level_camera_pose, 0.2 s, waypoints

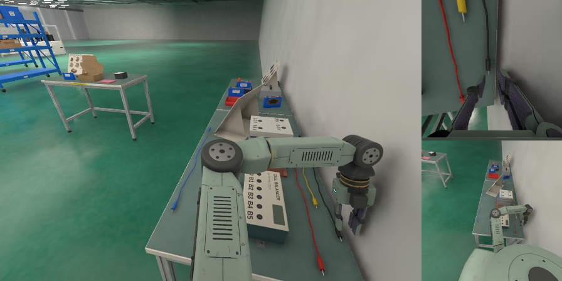R 413 504 333, 12 97 -20, 96 -17 -22, 26. Base. Head 21 32. Camera 571, 0 52 85, 100 0 0
R603626333512597480596483478026 B500500500 E500500

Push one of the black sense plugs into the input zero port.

R603628335
